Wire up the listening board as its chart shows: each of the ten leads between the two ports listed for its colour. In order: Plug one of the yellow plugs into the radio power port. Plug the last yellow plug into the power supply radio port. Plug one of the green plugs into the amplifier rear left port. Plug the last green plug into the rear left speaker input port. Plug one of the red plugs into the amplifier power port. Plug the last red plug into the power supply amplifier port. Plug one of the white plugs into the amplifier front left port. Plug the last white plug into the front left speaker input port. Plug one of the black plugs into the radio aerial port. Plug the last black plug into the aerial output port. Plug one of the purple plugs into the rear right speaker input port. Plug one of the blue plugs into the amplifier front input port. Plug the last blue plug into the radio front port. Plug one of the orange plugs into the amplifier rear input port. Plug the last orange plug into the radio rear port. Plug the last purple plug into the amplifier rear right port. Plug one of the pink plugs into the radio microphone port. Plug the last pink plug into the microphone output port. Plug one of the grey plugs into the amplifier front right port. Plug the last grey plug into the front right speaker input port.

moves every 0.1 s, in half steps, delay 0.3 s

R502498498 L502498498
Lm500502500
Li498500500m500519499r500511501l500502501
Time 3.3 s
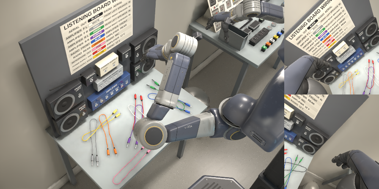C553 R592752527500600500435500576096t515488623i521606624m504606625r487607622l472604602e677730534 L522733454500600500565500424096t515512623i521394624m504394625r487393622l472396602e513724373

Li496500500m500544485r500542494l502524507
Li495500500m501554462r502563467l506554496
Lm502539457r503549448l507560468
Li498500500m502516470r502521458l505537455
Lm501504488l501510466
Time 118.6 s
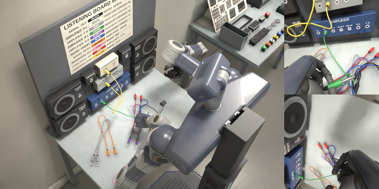C553 R537843546409505459502600508012t518528607i518567608m506543574r490540566l479539559e542772515 L511868478513592537594501467001t518465606i519444608m507455563r490457556l478458551e492852389

L500500498
hold
R498502498504492502500
R496510497512480503500
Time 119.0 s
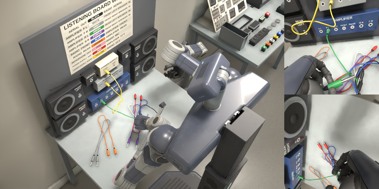C553 R537843547409505459503600508012t518528607i518567608m506543574r490540566l479539559e542772515 L511868477513592536594500467000t518465606i519444608m507455563r490457556l478458551e492852388

R494514497518472502500
R491514495518468502500
R491516495518468502500
R493516495518468502500
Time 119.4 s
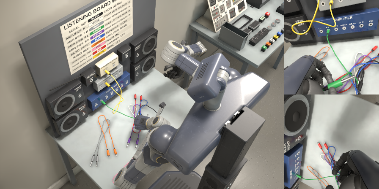C553 R536844546412507453501599512012t518528607i518567608m506543574r490540566l479539559e542774515 L510869477513592536594500467000t518465606i519444608m507455563r490457556l478458551e492852388

R493514495520468502500e496512497
R491514495521468504500e495508495
R491514495519468504500
R491514495518468502500
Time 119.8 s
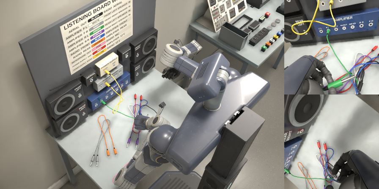C553 R535848545426513434495597525012t518528607i518567608m506543574r490540566l479539559e540778514 L510869477513592536594500467001t518465606i519444608m507455563r490457556l478458551e492852388

R491514495518470502500
R491514495518470502500
R491514495520468502500
R491514495521468504500
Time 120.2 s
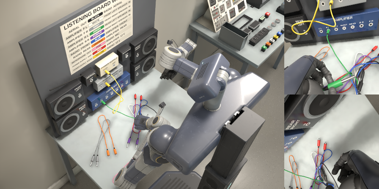C553 R534852544444522420485592537012t518528607i518567608m506543574r490540566l479539559e539781513 L510869477513592536594500467001t518465606i519444608m507455563r490457556l478458551e492852388

R491514495519468504500e493508489
R491514495518468502500e493508489
R491514495518470502500e490510483
R491514495521470504500e490510483
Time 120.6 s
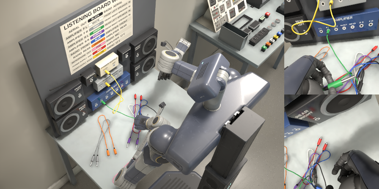C553 R532856543466535413472585545012t518528607i518567608m506543574r490540566l479539559e537785509 L510869477513592536594500467001t518465606i519444608m507455563r490457556l478458551e492852388

R489514495521468504500e490508483
R491514495518468502500e490508481
R491514495518468502500
R491514495518468502500
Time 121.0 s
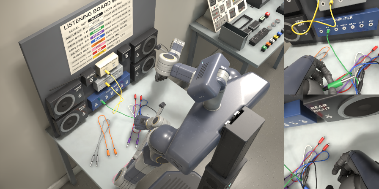C553 R531860542484546413460578548012t518528607i518567608m506543574r490540566l479539559e535786507 L510869477513592536594500467001t518465606i519444608m507455563r490457556l478458551e492852388

R491514495519468506500
R491514495515470510500
R491514493514470514500
R491514495512470517500e500504498
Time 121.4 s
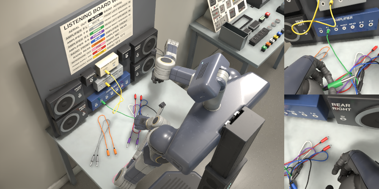C553 R529864541504558418447571547012t518528607i518567608m506543574r490540566l479539559e533788502 L510869477513592536594500467001t518465606i519444608m507455563r490457556l478458551e492852388

R491514495512470517500e500502500 Le500498500
R491516495512470517500 L502500498
R491516493512468517500
R491512493510468517500
